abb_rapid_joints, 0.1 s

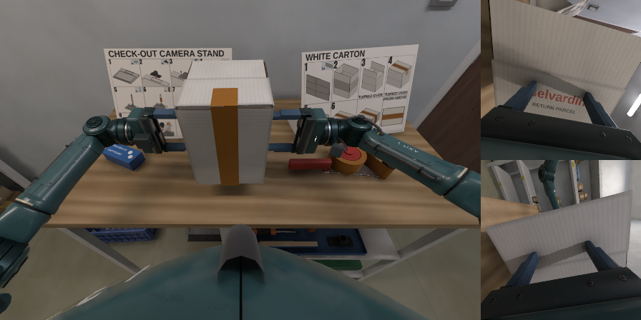R joints 51 46 -63 86 -23 55 -6, 486 -71 1038, -1 100 0, -2 0 100, 90. L joints 32 38 -28 84 134 -73 9, 485 130 1041, -1 -100 0, -2 0 100, 90. Torso joints 431. Base. Head 0 48. Camera 108 0 1357, 67 0 -74, 0 -100 0
T_ROB_R: MoveAbsJ [51.1,45.5,-62.9,86.4,-23.4,55.4,-5.8], vmax, fine, tool0;
T_ROB_R: g_MoveTo 90.2;
T_ROB_L: MoveAbsJ [32.2,38.5,-27.6,84.4,133.5,-72.9,8.7], vmax, fine, tool0;
T_ROB_L: g_MoveTo 90.3;
Set_torso [430.9];
Set_base [0.0,0.0,0.0];
Set_head [0.1,48.0];

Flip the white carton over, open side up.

T_ROB_R: MoveAbsJ [50.6,44.0,-61.3,85.4,-25.6,57.2,-12.8], vmax, fine, tool0;
T_ROB_R: g_MoveTo 89.9;
T_ROB_L: MoveAbsJ [32.6,36.8,-26.8,83.3,131.5,-75.1,1.0], vmax, fine, tool0;
T_ROB_L: g_MoveTo 90.2;
